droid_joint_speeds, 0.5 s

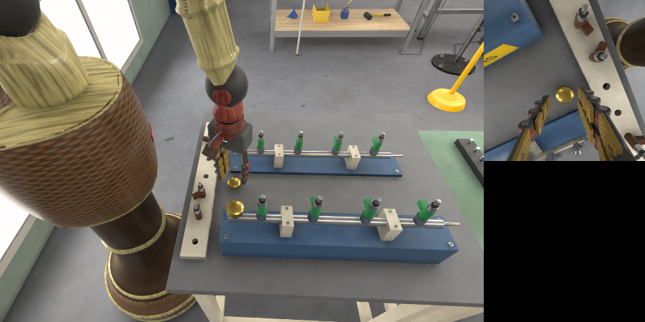R joints 30 16 50 101 0 12 -74, 390 -206 63, 0 0 -100, -70 71 0, 50. Torso joints 418. Base. Camera 286 -631 631, 19 62 -76, 95 -32 -2

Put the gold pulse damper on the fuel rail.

[0.00, 0.12, 0.04, -0.09, 0.00, -0.07, 0.00, 0.65, 0.000, 0.000, 0.000, 0.000]
